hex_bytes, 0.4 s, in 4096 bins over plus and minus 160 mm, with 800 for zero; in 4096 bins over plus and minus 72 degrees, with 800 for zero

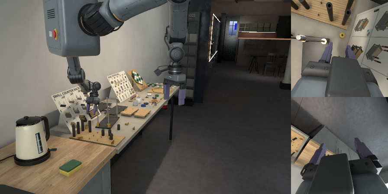R 135 295 1042, 0 100 0, 56 0 -83, 94. L -406 593 1680, -11 88 -47, -97 -1 22, 44. Base. Camera 690, 0 26 96, 100 -2 0

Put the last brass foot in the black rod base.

800800800800800800000890853A307B988D88687F800800800
